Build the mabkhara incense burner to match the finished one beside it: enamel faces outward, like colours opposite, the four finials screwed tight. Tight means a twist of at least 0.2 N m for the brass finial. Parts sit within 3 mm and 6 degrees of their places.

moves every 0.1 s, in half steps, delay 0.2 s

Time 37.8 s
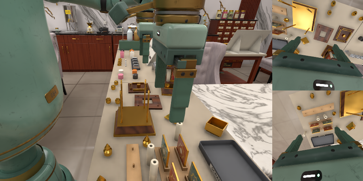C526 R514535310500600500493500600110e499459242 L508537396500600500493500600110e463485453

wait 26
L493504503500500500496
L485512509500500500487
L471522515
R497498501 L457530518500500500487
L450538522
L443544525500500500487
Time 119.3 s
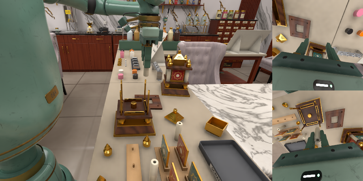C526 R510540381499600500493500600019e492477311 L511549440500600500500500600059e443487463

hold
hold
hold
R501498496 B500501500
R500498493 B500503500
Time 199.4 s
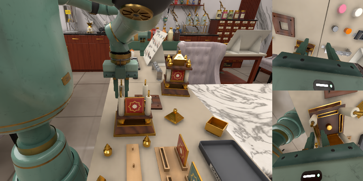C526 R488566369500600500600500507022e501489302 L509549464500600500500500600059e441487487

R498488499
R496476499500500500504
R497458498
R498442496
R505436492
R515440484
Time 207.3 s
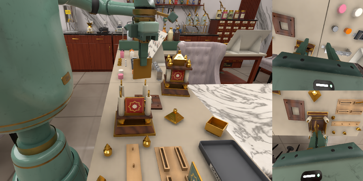C526 R505536373500600500524500403004e503476302 L509549464500600500500500600059e441487487

R479530532502516501500
R490542515500506500500
R495536504
R497522501
R498510499
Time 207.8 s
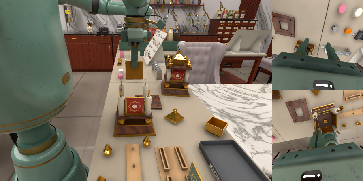C526 R499544381500600500507500400004e501482309 L509549464500600500500500600059e441487487

hold
hold
hold
R498502499
R497508501500502500500
R497518501
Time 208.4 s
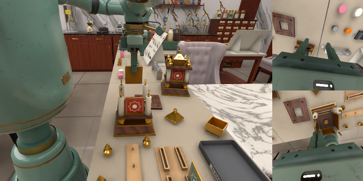C526 R499546381500600500507500400004e501484309 L509549464500600500500500600059e441487487

R498524499
R498528499
R497534501
R497536501
R499534502
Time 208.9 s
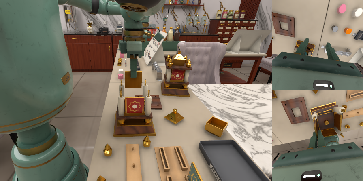C526 R499552381500600500506500400004e500488310 L509549464500600500500500600059e441487487

R499528502
R498524499
R498516499
R501508498
R500504500
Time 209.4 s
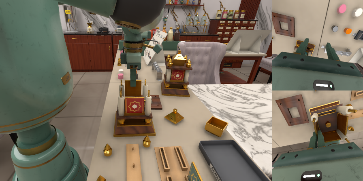C526 R498561381500600500506500400004e499493310 L509549464500600500500500600059e441487487

R498500499
R498498499
hold
hold
R500500500
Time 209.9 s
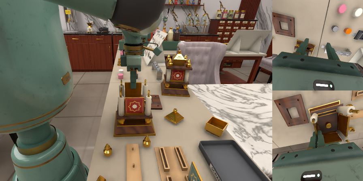C526 R499562381500600500506500400004e499493310 L509549464500600500500500600059e441487487

hold
R500502500
R501504498
R501506498
R501508498
R500508500
R500508500
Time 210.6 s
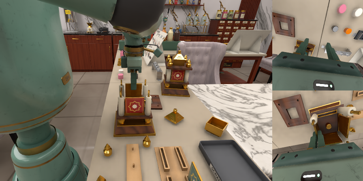C526 R499564381500600500506500400004e499494310 L509549464500600500500500600059e441487487

R500506500
R500504500
hold
R498502499
hold
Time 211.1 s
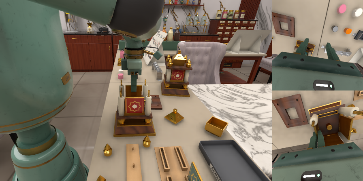C526 R499565381500600500506500400004e498495311 L509549464500600500500500600059e441487487

hold
hold
R500500500500500500518
hold
hold
R498500499
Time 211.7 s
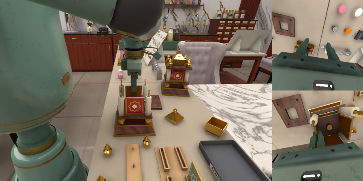C526 R499566381500600500506500400023e498495311 L509549464500600500500500600059e441487487

hold
hold
R498488499
R499476497
R499458497
R500442500500500500505
